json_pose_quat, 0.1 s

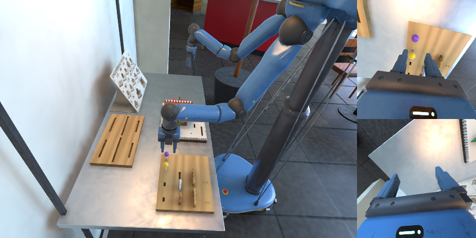R 584 -255 239, 0 0 -100, 0 100 0, 94. L 451 494 142, -1 -1 -100, -94 -33 1, 44. Base. Camera 243 1095 872, 21 -73 -65, -94 -33 7
{"right": {"position": [0.584, -0.255, 0.239], "rotation": [0.001, 0.000, 1.000, 0.000], "gripper": 0.094}, "left": {"position": [0.451, 0.494, 0.142], "rotation": [0.007, 0.815, -0.580, -0.002], "gripper": 0.044}, "base": [0.000, 0.000, 0.000]}

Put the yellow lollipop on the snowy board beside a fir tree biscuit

{"left": {"position": [0.448, 0.524, 0.127], "rotation": [0.001, 0.813, -0.582, 0.000]}}
